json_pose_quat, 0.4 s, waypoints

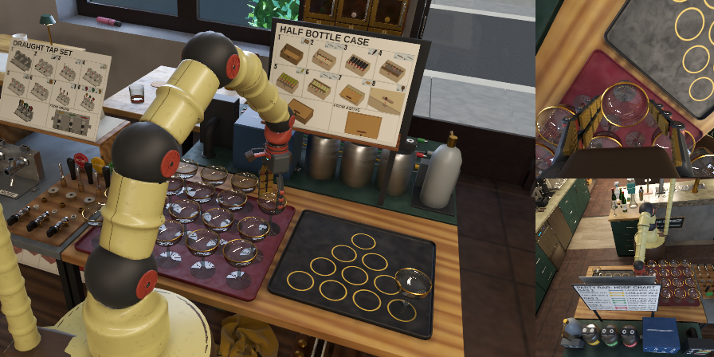R 627 -176 120, 0 0 -100, -82 -57 0, 89. Camera -522 -349 944, 83 14 -54, 21 -98 7
{"arm": {"position": [0.627, -0.176, 0.120], "rotation": [0.000, -0.885, 0.465, 0.002], "gripper": 0.089}}

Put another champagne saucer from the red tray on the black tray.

{"arm": {"position": [0.607, -0.230, 0.159], "rotation": [0.001, -0.910, 0.415, 0.001], "gripper": 0.084}}
